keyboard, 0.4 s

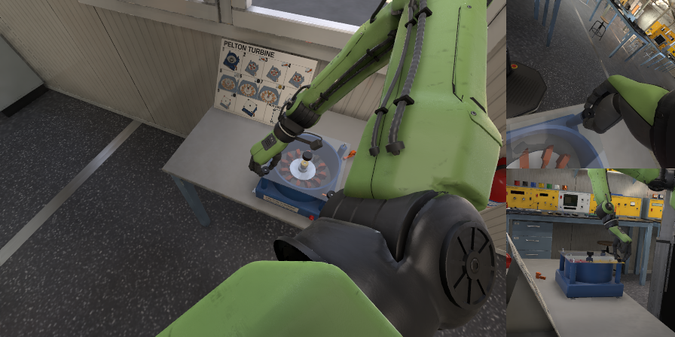R 40 571 363, 4 100 7, -93 6 -37, 17, tips 14 30 124, 24 62 126, 6 62 126, -10 43 56. Base. Head -37 57. Camera 748, 0 84 54, 100 0 0

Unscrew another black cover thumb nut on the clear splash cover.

> q13 l1 x15
